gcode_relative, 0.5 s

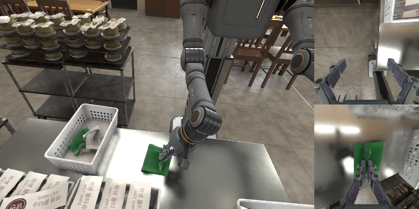R 597 -266 36, -3 -42 -91, -7 -90 42, 4. L 641 217 168, 0 0 -100, 0 -100 0, 106. Camera 932 -289 570, -75 -4 -66, -10 99 6

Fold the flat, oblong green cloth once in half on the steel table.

T1 G91 G1 X1.1 Y4.8 Z-0.7 A0.0 B0.0 C0.0 S0.3
T2 G91 G1 X0.0 Y-0.1 Z0.0
